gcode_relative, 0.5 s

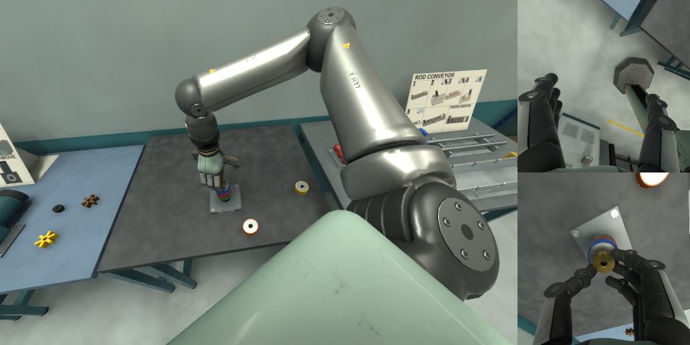R 497 -145 114, 1 0 -100, -66 75 0, 20, tips 0 -19 144, 23 19 147, 0 19 146, -23 8 144. L 345 444 353, 0 0 -100, 0 -100 0, 126, tips 0 76 145, 23 -74 147, 0 -74 147, -23 -74 147. Base. Head -36 50. Camera 118 -43 601, 52 -38 -77, -59 -81 0

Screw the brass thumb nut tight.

T1 G91 G1 X0.3 Y-8.5 Z0.8 A0.0 B0.0 C-60.5 S5.1
T2 G91 G1 X0.1 Y-0.4 Z0.1
